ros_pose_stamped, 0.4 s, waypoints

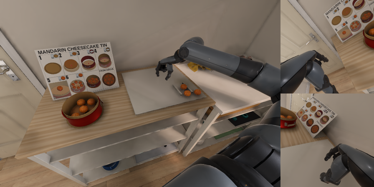R 551 -418 142, 0 8 -100, 96 28 2, 24, tips 17 18 123, 26 74 125, 6 44 74, -13 40 66. L 562 381 153, 0 0 -100, -100 0 0, 66, tips 17 11 123, 28 -100 125, 6 -44 75, -13 -40 67. Base. Head -28 43. Camera 123 -39 515, 65 -34 -68, -47 -88 0
right_pose: {position: {x: 0.5510, y: -0.4176, z: 0.1421}, orientation: {x: -0.600, y: -0.799, z: -0.033, w: 0.026}}
right_gripper: {position: 0.0243}
right_thumb: {thumb_x: 0.0169, thumb_y: 0.0181, thumb_z: 0.1235}
right_index: {index_x: 0.0260, index_y: 0.0739, index_z: 0.1252}
right_middle: {middle_x: 0.0056, middle_y: 0.0440, middle_z: 0.0744}
right_ring: {ring_x: -0.0131, ring_y: 0.0398, ring_z: 0.0663}
left_pose: {position: {x: 0.5623, y: 0.3808, z: 0.1534}, orientation: {x: -0.707, y: 0.707, z: -0.001, w: 0.001}}
left_gripper: {position: 0.0662}
left_thumb: {thumb_x: 0.0173, thumb_y: 0.0109, thumb_z: 0.1226}
left_index: {index_x: 0.0284, index_y: -0.0998, index_z: 0.1255}
left_middle: {middle_x: 0.0056, middle_y: -0.0439, middle_z: 0.0752}
left_ring: {ring_x: -0.0131, ring_y: -0.0404, ring_z: 0.0667}
base: {forward: 0.0000, left: 0.0000, turn_left: 0.000}
head: {pan: -0.489, tilt: 0.749}

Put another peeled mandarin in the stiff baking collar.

right_pose: {position: {x: 0.5103, y: -0.5744, z: 0.1064}, orientation: {x: -0.744, y: -0.653, z: -0.099, w: 0.101}}
right_gripper: {position: 0.0240}
right_thumb: {thumb_x: 0.0171, thumb_y: 0.0184, thumb_z: 0.1234}
right_index: {index_x: 0.0257, index_y: 0.0734, index_z: 0.1252}
right_middle: {middle_x: 0.0056, middle_y: 0.0440, middle_z: 0.0745}
right_ring: {ring_x: -0.0133, ring_y: 0.0399, ring_z: 0.0660}
left_pose: {position: {x: 0.5623, y: 0.3809, z: 0.1534}, orientation: {x: -0.707, y: 0.707, z: 0.000, w: 0.001}}
left_gripper: {position: 0.0667}
left_thumb: {thumb_x: 0.0176, thumb_y: 0.0105, thumb_z: 0.1227}
left_index: {index_x: 0.0292, index_y: -0.1035, index_z: 0.1241}
left_middle: {middle_x: 0.0056, middle_y: -0.0435, middle_z: 0.0754}
left_ring: {ring_x: -0.0129, ring_y: -0.0404, ring_z: 0.0666}
base: {forward: 0.0000, left: 0.0000, turn_left: 0.001}
head: {pan: -0.488, tilt: 0.750}
